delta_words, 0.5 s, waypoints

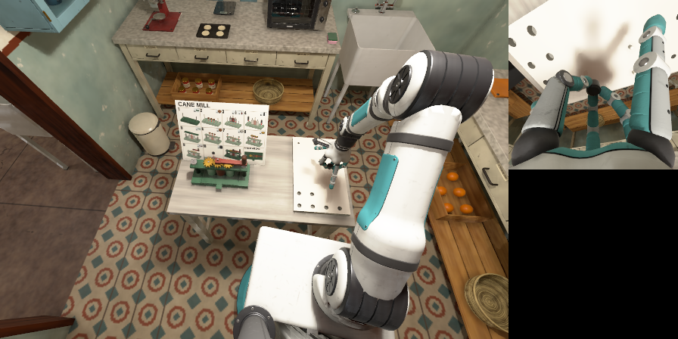R 334 816 487, 0 100 0, 99 0 17, 16, tips 0 -17 145, 99 -32 140, 10 14 146, -9 12 146, -100 -32 140. Base. Camera 926, 0 87 50, 100 0 0

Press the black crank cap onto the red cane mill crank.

R left 171 up 80 near 27 ccw 26 close 15t500518489i501500499m489486490r511486490l499500499 B500500500
